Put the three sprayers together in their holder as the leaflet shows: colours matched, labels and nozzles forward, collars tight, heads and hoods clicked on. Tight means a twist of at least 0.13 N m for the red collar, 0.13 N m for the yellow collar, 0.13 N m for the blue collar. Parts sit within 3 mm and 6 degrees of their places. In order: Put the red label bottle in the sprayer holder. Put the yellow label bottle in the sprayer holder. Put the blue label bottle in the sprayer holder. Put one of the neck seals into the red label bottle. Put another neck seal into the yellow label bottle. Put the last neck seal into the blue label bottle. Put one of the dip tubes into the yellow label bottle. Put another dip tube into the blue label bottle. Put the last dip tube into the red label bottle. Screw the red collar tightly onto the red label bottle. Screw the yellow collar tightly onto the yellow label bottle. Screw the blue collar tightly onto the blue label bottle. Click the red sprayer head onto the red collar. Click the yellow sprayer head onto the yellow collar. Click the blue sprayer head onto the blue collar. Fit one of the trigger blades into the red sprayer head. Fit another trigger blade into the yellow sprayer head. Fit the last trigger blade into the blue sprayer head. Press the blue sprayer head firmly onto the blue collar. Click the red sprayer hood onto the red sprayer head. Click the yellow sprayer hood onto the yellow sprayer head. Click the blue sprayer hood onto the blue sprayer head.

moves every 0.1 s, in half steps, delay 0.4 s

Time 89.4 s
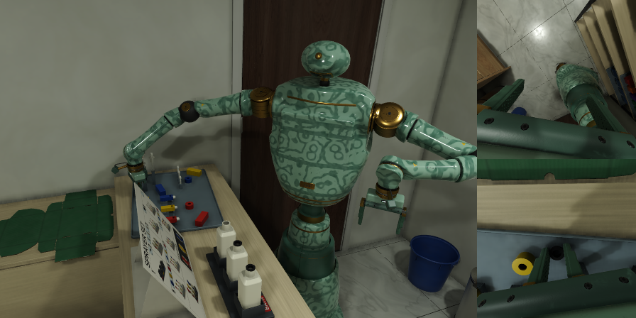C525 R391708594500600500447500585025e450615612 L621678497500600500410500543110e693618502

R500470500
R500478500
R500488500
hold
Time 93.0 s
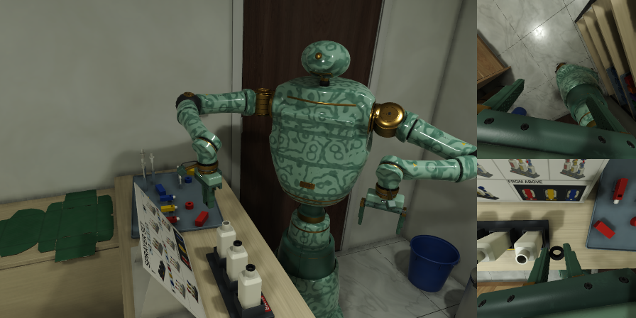C525 R481662501500600501447499585025e457595567 L621678497500600500410500543110e693618502

R513522486
R503520496
R498512501
hold
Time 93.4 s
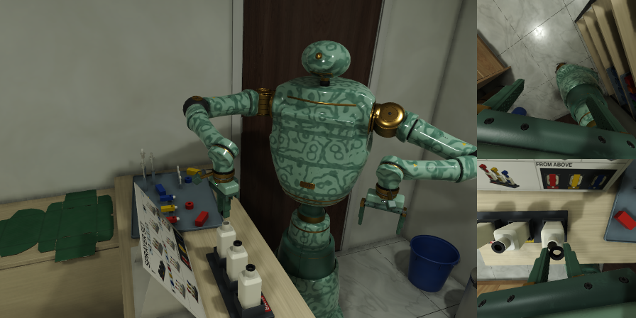C525 R492663490500600501448500585025e464595556 L621678497500600500410500543110e693618502

hold
hold
hold
hold
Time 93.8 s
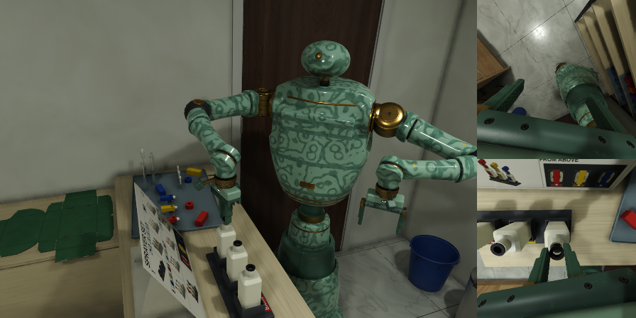C525 R492666490500600500447500585025e465597555 L621678497500600500410500543110e693618502

hold
R499498503
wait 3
R502508499
R502514499
R502516499
R501514502
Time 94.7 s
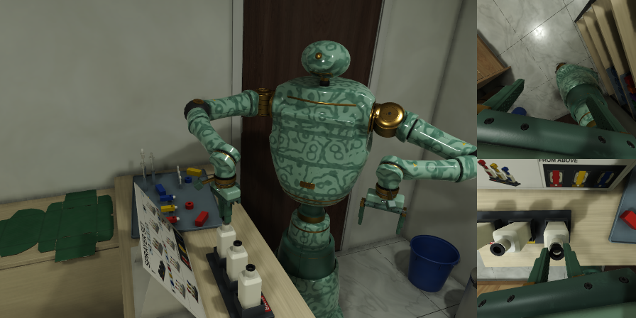C525 R492666490500600500447500585025e464597555 L621678497500600500410500543110e693618502

R501512502
R499512503
hold
hold
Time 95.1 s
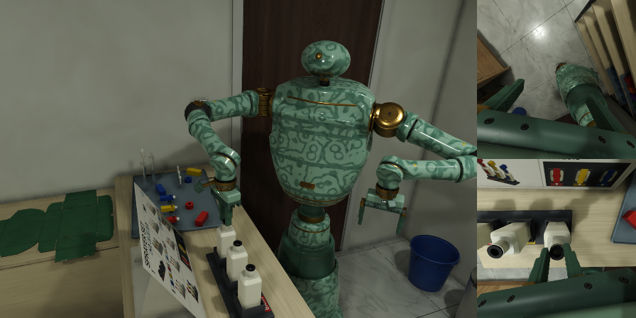C525 R492669489500600500447500585025e465599555 L621678497500600500410500543110e693618502

R499508503
R499502503
R498498501
R498496501
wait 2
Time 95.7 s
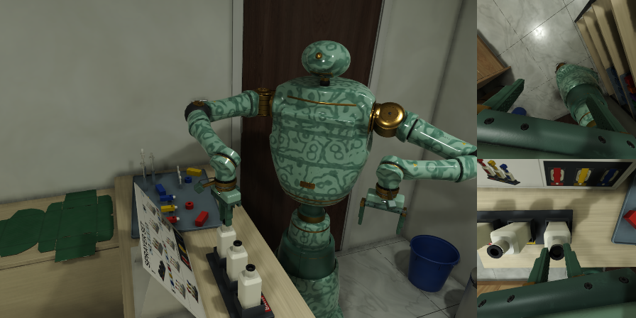C525 R492669490501600500447501585025e465599555 L621678497500600500410500543110e693618502

hold
hold
R498500501
R499504503
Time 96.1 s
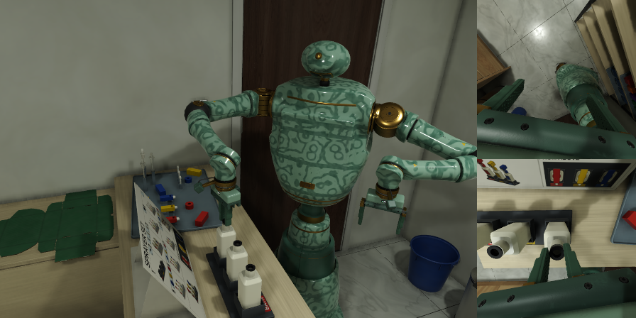C525 R492668490500600500447500585025e465598555 L621678497500600500410500543110e693618502

R501508502
R501510502
R500508500
hold
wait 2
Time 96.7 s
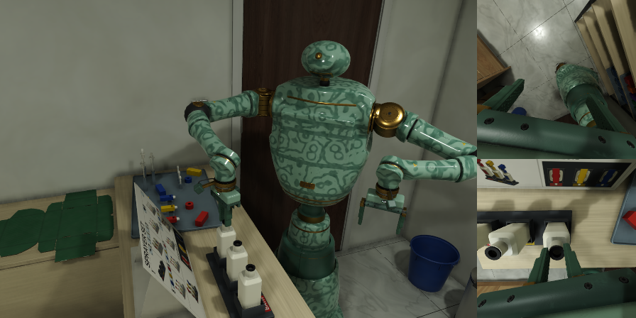C525 R492670490500600500447500585025e465599555 L621678497500600500410500543110e693618502

R499506503500500500517
hold
hold
hold
R502496499
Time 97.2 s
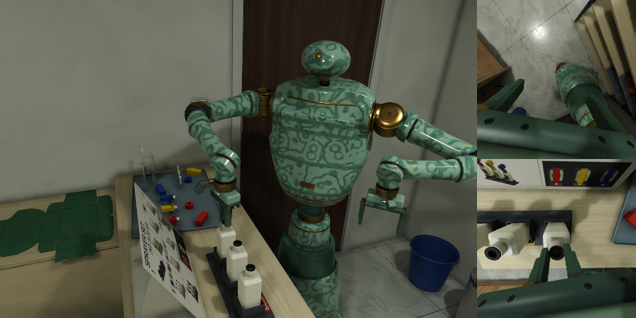C525 R492670490500600500447500585030e465599555 L621678497500600500410500543110e693618502

R502492499
R500492500
hold
hold
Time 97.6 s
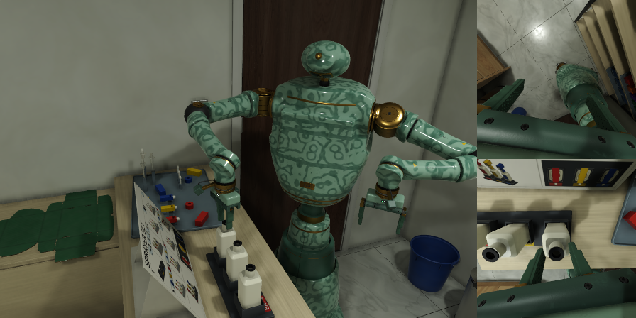C525 R492670490500600500447500585042e465600555 L621678497500600500410500543110e693618502

hold
R499480503
R497462506500500500492
R485458519
R471468538
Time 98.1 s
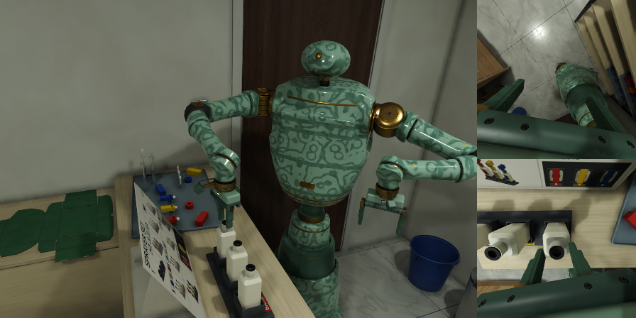C525 R492669490500600500447500585042e465599555 L621678497500600500410500543110e693618502

R452480559
R439492576
R431498587
R428498591
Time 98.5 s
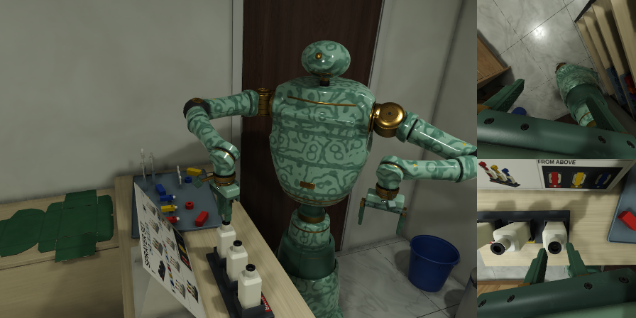C525 R490663492500600500447500585034e461595560 L621678497500600500410500543110e693618502

R426498591
R428500591
R426500591
R424500591
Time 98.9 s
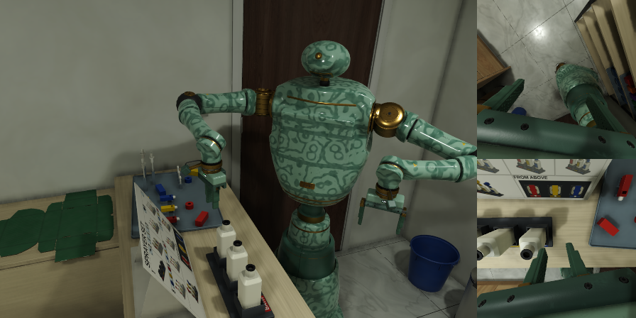C525 R477661508500600499447501585034e452595579 L621678497500600500410500543110e693618502

R424500591
R424502591
R425500590
R427498589
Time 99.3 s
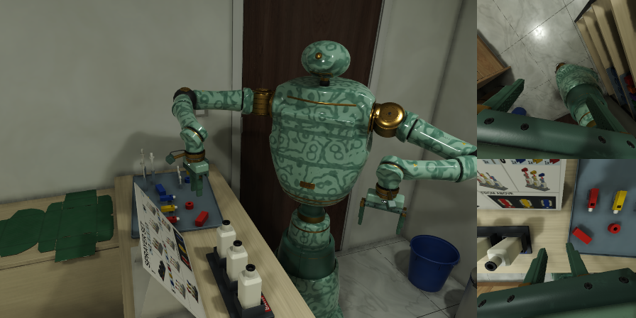C525 R461661527501600499447501585034e448597600 L621678497500600500410500543110e693618502

R429496588
R431498587
R429498588
R425498590
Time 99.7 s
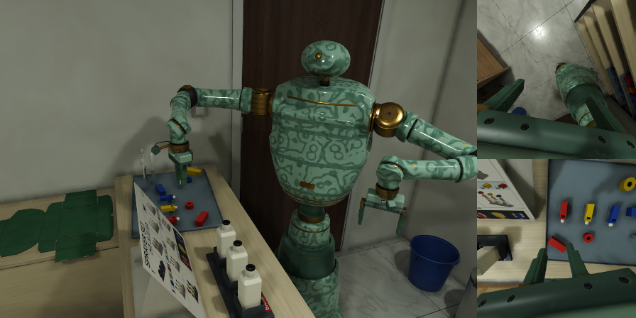C525 R445661545501600499447501585034e450599620 L621678497500600500410500543110e693618502

R425498590
R429498588
R429498588501500502500e519514535 Le500502500
R429496588
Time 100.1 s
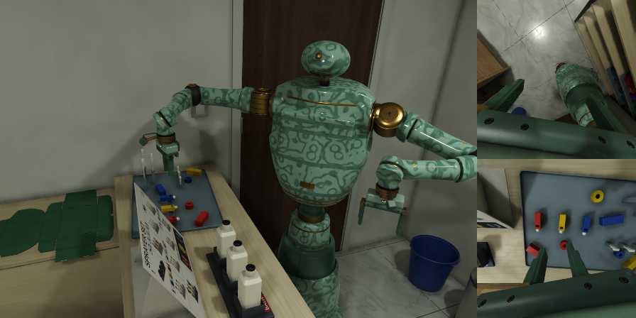C525 R430660564501600500447501585034e454601634 L621678497500600500410500543110e693618502

R428496591
R427496593
R433496583
R442500570
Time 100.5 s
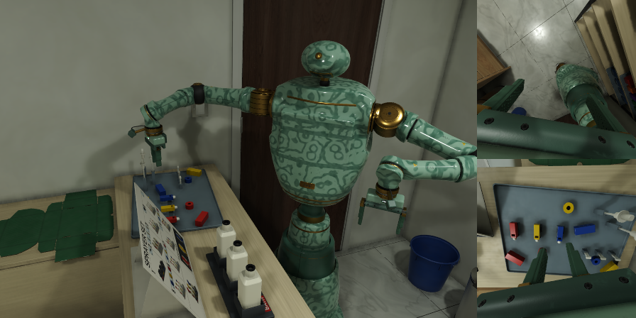C525 R415660582501600499447501585034e458604642 L621678497500600500410500543110e693619502

R455510551
R470520534
R483524516
R494522506
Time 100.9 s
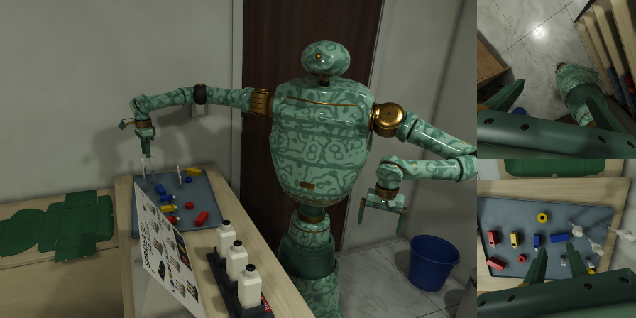C525 R400659601501600499447501585034e459604643 L621678497500600500410500543110e693619502

R500514500
hold
hold
hold
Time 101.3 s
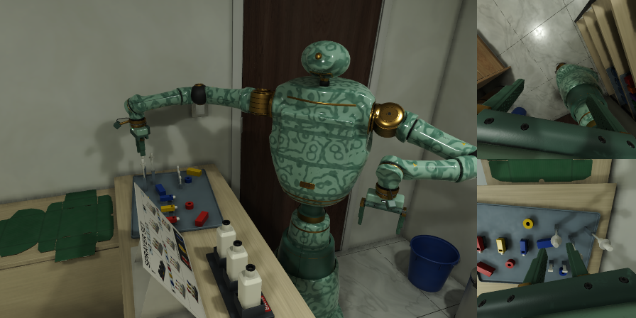C525 R395664607500600500447500585034e458603642 L621678497500600500410500543110e693619502

hold
hold
R501500497
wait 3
R505510502
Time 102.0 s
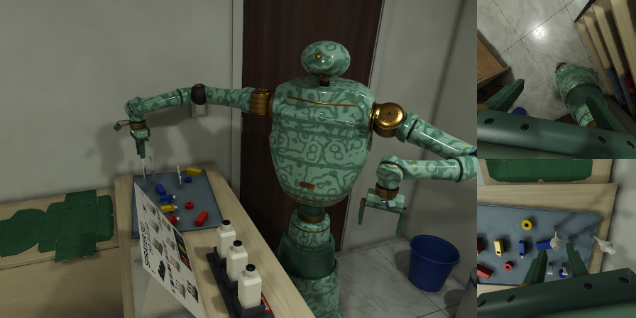C525 R395664607500600500447500585034e458603642 L621678497500600500410500543110e693619502

R508522502
R505528502e503510501
R503528501
R500522500
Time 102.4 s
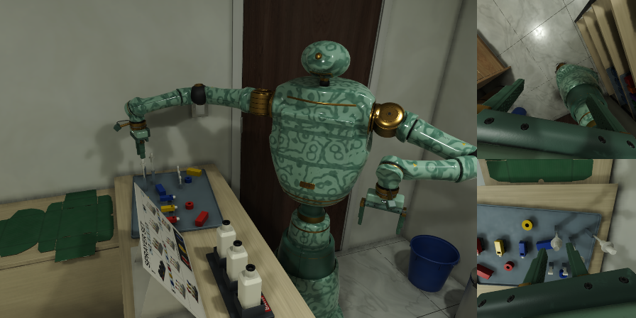C525 R395665606500600500447500585034e458604642 L621678497500600500410500543110e693619502

R500514500
R502506499
R502502499
R500500500
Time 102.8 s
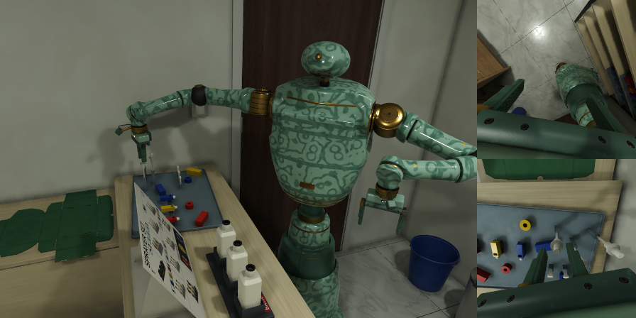C525 R396671607500600500447500585034e458605642 L621678497500600500410500543110e693619502

R500500500500500500466
hold
hold
hold
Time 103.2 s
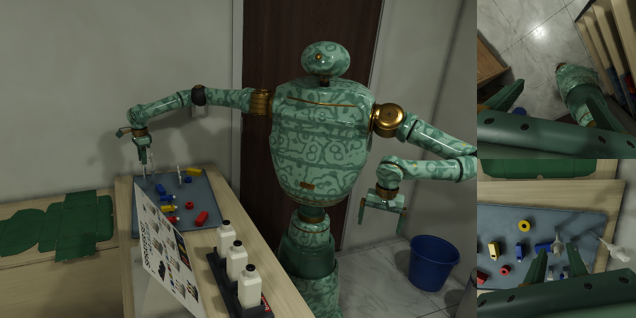C525 R396672607500600500447500585034e458605642 L621678497500600500410500543110e693619502

R500496500
R500482500
R500464500
R502444499
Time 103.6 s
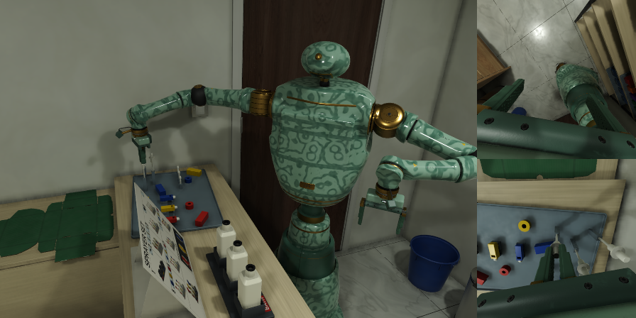C525 R396672607500600500447500585010e458605642 L621678497500600500410500543110e693619502

R502428499
R500428500
R500438500
R500456500
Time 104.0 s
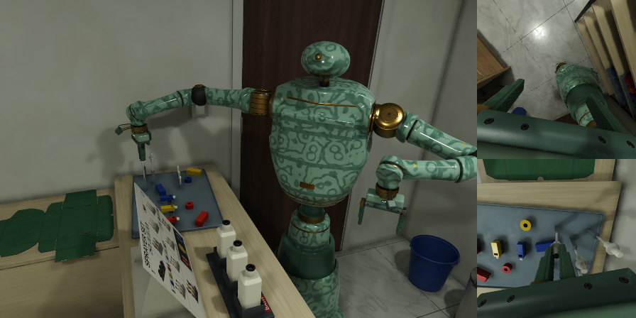C525 R396665606500600500447500585010e459604643 L621678497500600500410500543110e693619502

R500474500
R500488500
R500496500
hold
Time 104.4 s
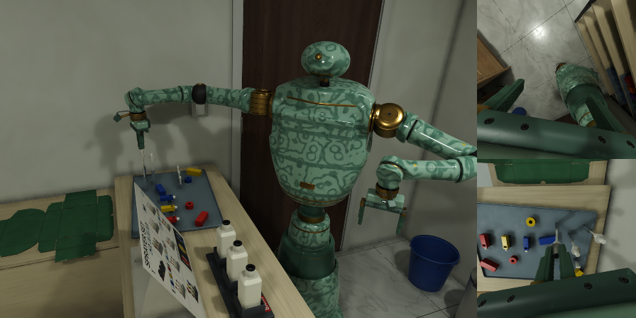C525 R396652606500600500447500585010e459603643 L621678497500600500410500543110e693619502

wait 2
R512496484
R525492466500502500500
R541486442500504500500
R553482422499506498500
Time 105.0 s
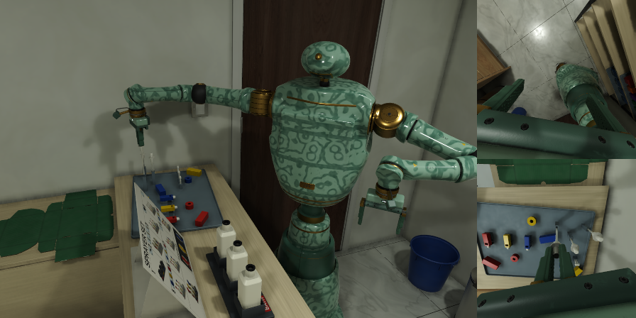C525 R396651606500600500447500585010e458603643 L621678497500600500410500543110e693619502

R564480411499506498500
R573478407499506498500
R574478406499506498500
R571478408499506498500
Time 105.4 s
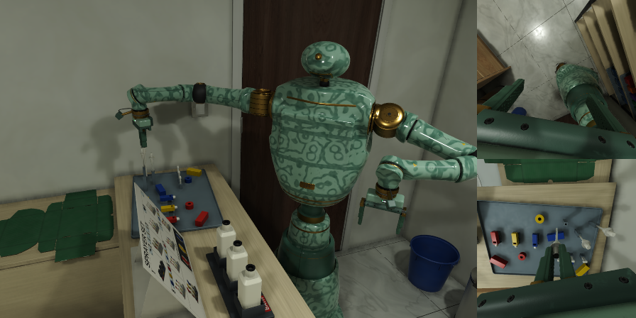C525 R404649595500600500450500586010e458602642 L621678497500600500410500543110e693619502

R569478409499506498500
R568476407499506498500
R570476406500506500500
R570478406500508500500e479484434 Le501500502
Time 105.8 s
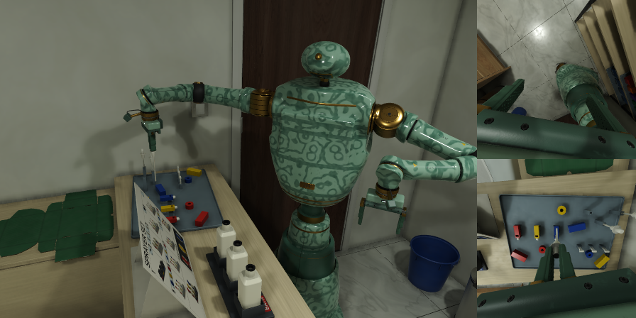C525 R419644576500600500453500588010e456600637 L621678497500600500410500543110e693619502

R568478407499508498500e479478427
R568476407497506499500e484476423
R569480409499506498500e491480419
R567478410500506500500e493478415
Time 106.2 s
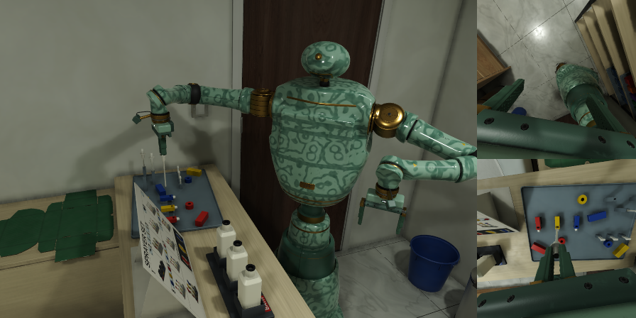C525 R433640556500600501458499591010e451599625 L621678497500600500410500543110e693619502

R568478407500506500500e499474410
R568480407497506499500e505470411
R569478404497506499500e511474406
R568478407498506501500e519472404
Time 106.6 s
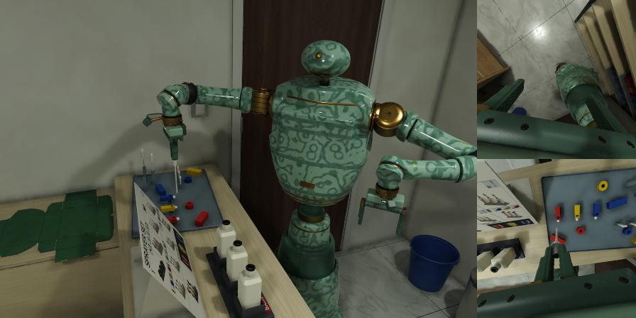C525 R448635537500600501463499593010e448594607 L621678497500600500410500543110e693619502

R570480406500506500500e526476400
R570478406497506499500e534472402
R571480408497506499500e540478406
R571482408498506501500
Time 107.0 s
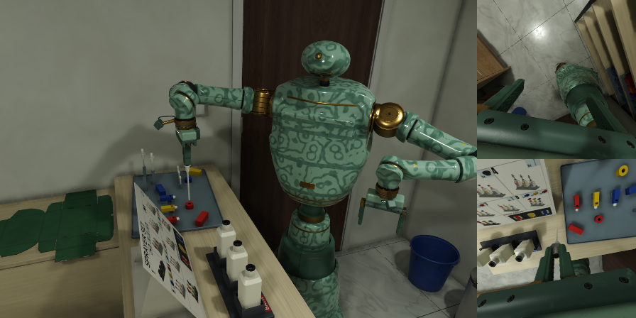C525 R462631517500600501467499594010e451588587 L621678497500600500410500543110e693619502

R572484405498506501500
R569490404497506499500
R568492407497506499500
R565494409498506501500
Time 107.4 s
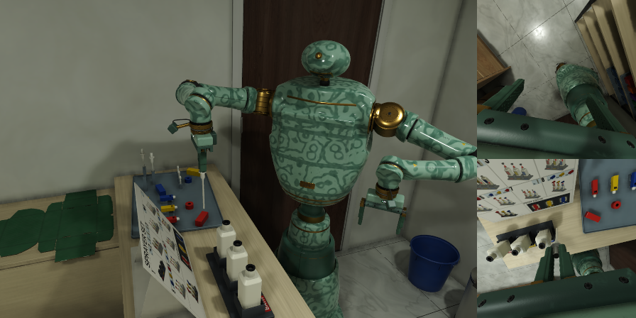C525 R479626495500600501472499596010e460582566 L621678497500600500410500543110e693619502

R563494414498506501500
R558496421498506501500
R541506442
R527516461496502500500
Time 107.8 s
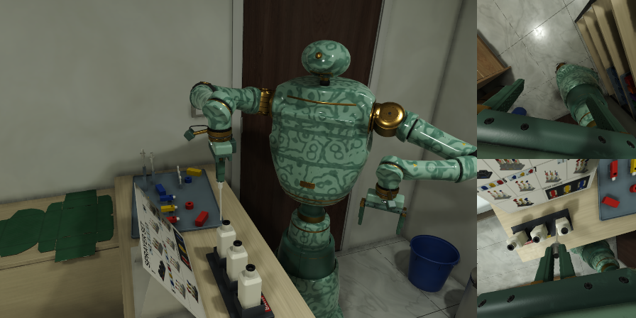C525 R492625478500600501476499597010e476580547 L621678497500600500410500543110e693619502

R510522481
R499522494
R496512500500500500500
hold
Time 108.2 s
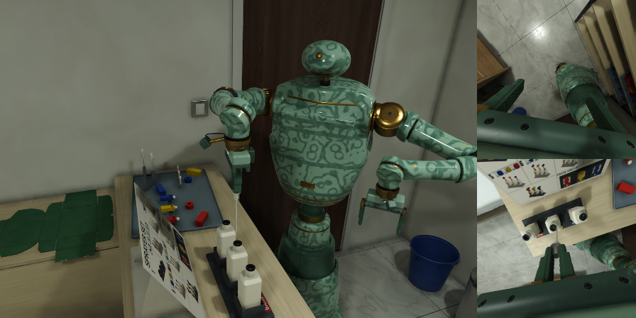C525 R502626465500600500479500598010e492582535 L621678497500600500410500543110e693619502

hold
hold
hold
R499500503
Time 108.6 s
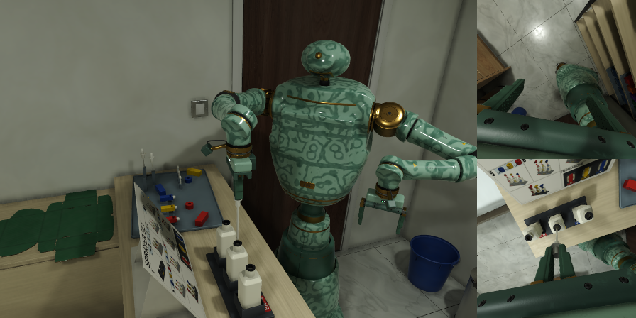C525 R502629464500600500479500598010e492583535 L621678497500600500410500543110e693619502

hold
R499500503
hold
hold
hold
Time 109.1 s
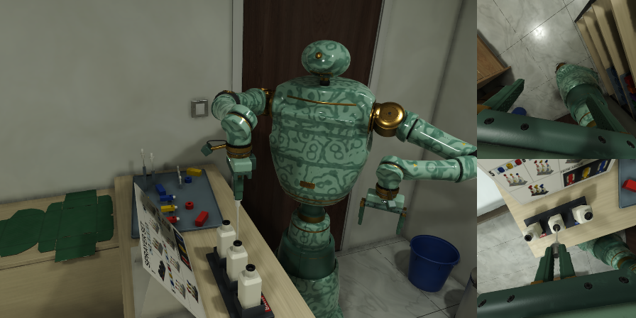C525 R502629464500600500479500598010e492583535 L621678497500600500410500543110e693619502

R501508502
R502520504
R501538502
R500554500
R498574501
R500588500
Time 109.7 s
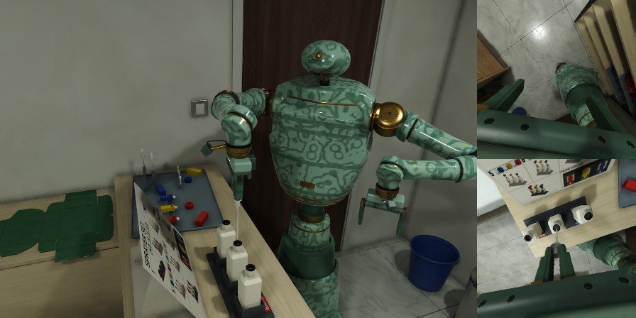C525 R502630464500600500479500598010e491584535 L621678497500600500410500543110e693619502

R501588502
R501576502
R500560504
R499546503
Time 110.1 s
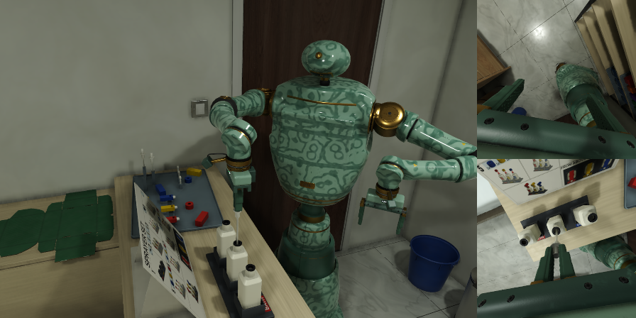C525 R502644464500600500479500598010e488592535 L621678497500600500410500543110e693619502

R501534502
R501530502
R503526501
R503520501
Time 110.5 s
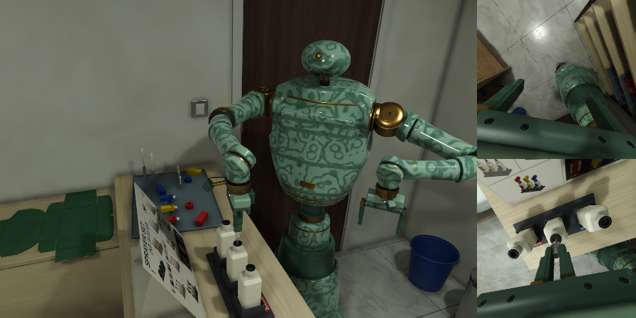C525 R502660465500600500479500598010e487600535 L621678497500600500410500543110e693619502

R503510501
R500504500
hold
hold
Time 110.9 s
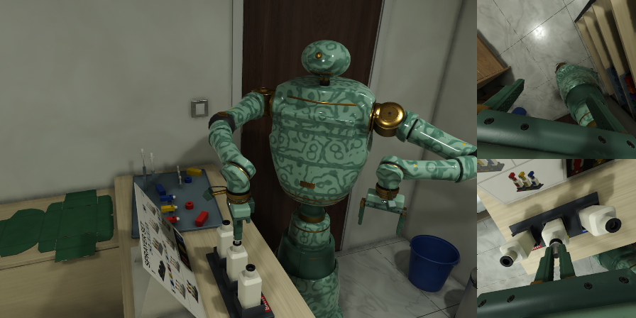C525 R502665465500600500479500598010e488603535 L621678497500600500410500543110e693619502

R500502500
R499506498500500500518
hold
hold
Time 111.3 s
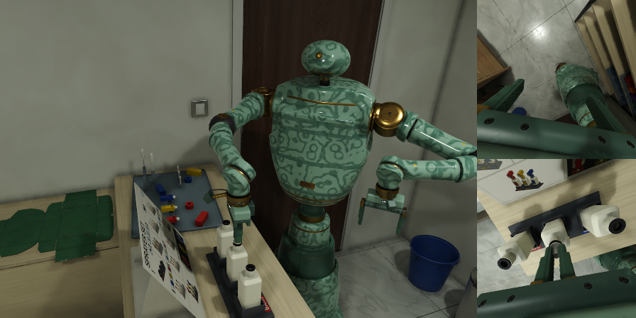C525 R502666464500600500479500598010e488603535 L621678497500600500410500543110e693619502

hold
hold
hold
R499480503
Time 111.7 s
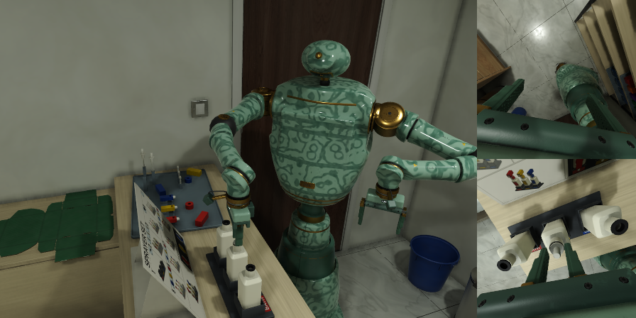C525 R502667464500600500479500598028e489604535 L621678497500600500410500543110e693619502

R498460505
R491446516
R478446532500500500505
R462464556
R451486578
R441500593
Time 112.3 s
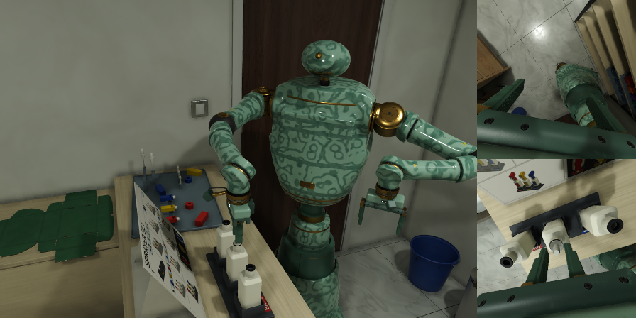C525 R502662465500600500479500598028e486600536 L621678497500600500410500543110e693619502

R436502597
R435500598
R434500601
R434502601
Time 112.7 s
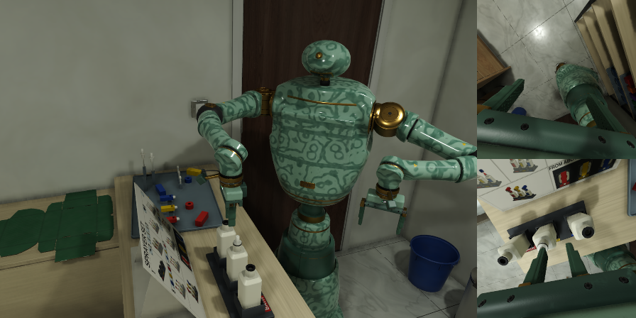C525 R493656477500600499479501598033e470596549 L621678497500600500410500543110e693619502

R432504602
R435504598
R437502599
R438500601
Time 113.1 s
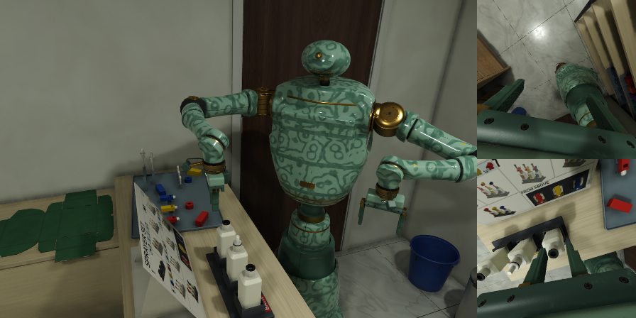C525 R479656498500600499479501598033e456596570 L621678497500600500410500543110e693619502

R439498603
R437498602
R433500599
R433502599
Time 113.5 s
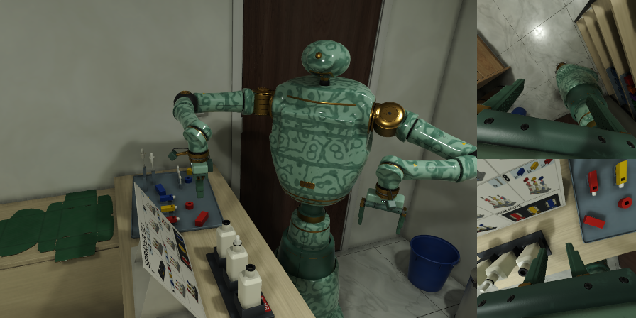C525 R466657518500600499479501598033e449597592 L621678497500600500410500543110e693619502

R432502602
R432502602
R434502597
R431502596
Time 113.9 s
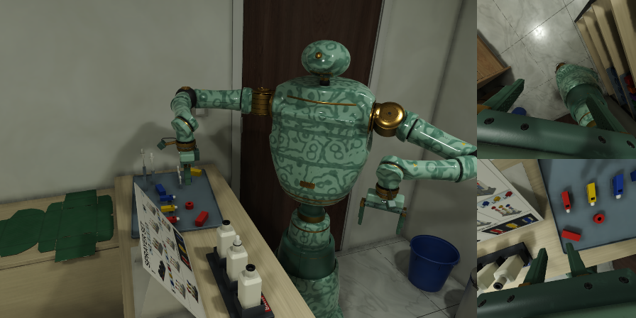C525 R452656539500600499479501598033e449599614 L621678497500600500410500543110e693619502

R433500595
R435502598e528512565
R437504602e528514557
R437504602e527512551
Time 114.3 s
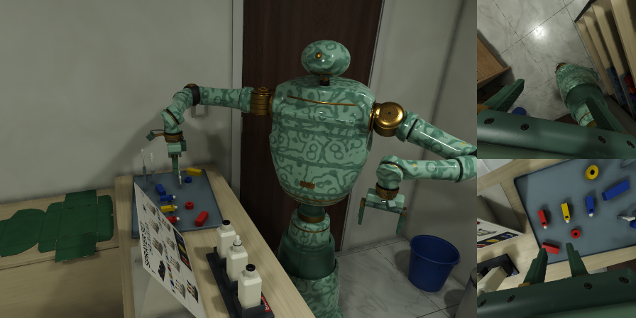C525 R438657560500600499479501598033e454600633 L621678497500600500410500543110e693619502

R436502600e524506541
R435502598e520508533
R436504597e515508524
R436504597e512508518
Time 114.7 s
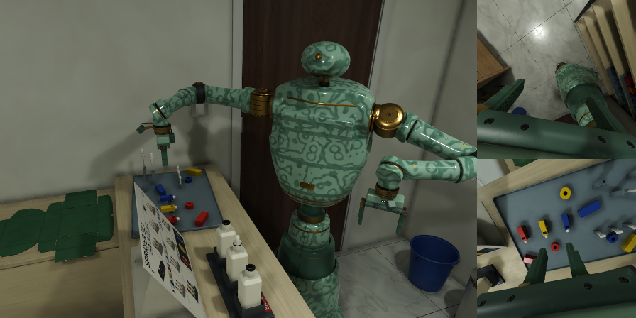C525 R424657580501600499479501598033e460603645 L621678497500600500409500543110e693619502

R435502596e507506510
R435502598e500508500 Le498502501
R435500598e494504492
R439500589e490500485
